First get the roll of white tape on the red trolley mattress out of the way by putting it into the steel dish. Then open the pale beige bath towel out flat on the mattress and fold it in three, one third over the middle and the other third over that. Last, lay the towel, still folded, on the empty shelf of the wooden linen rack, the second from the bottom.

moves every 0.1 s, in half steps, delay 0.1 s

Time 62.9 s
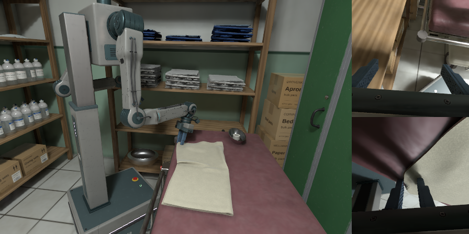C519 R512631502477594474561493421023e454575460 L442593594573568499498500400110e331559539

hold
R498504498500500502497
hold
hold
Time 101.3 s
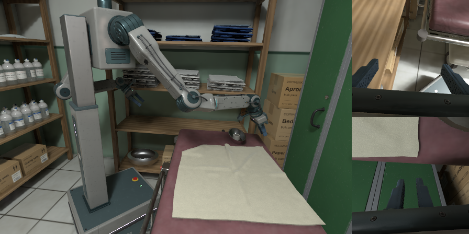C519 R630608493547588502494501600019e518554462 L442594594573568499498500400110e330563539

R498486500
hold
L498496500
hold
hold
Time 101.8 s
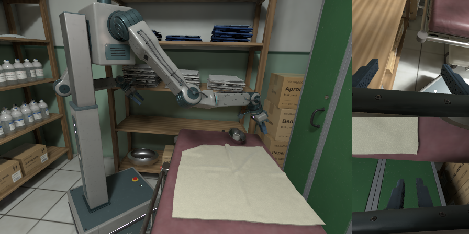C519 R630606493547588502494501600019e518549462 L442592594573569499498500400110e331558539

hold
R478496494511518504524
R458496486522540506500
R429498480535566511500
R408500478542582514500
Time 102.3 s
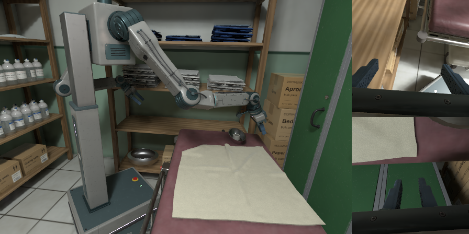C519 R626606492546589502507494600039e517550460 L442592594573569499498500400110e330558539

R392504481544590517500
R385506485544594517500
R380510490540592518500
R376512495537592519500
